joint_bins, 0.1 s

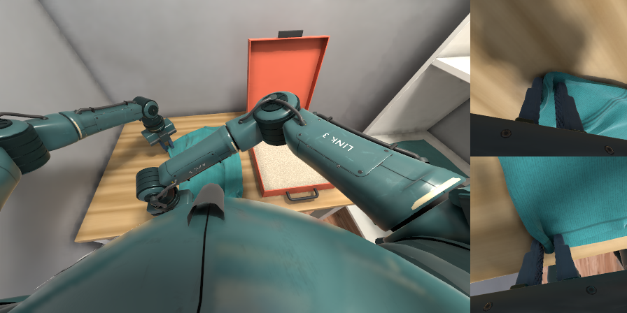R joints 80 -16 -113 85 -98 73 105, 284 138 14, 0 -5 -100, 0 -100 5, 15. L joints 78 28 -103 60 90 -67 -111, 580 219 14, 4 -2 -100, 59 -81 4, 17. Torso joints 415. Base. Camera 103 -10 534, 60 -8 -80, -13 -99 0

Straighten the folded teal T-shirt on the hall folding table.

128 128 128 128 128 128 128 35 128 128 128 128 128 128 128 33 128 128 128 128
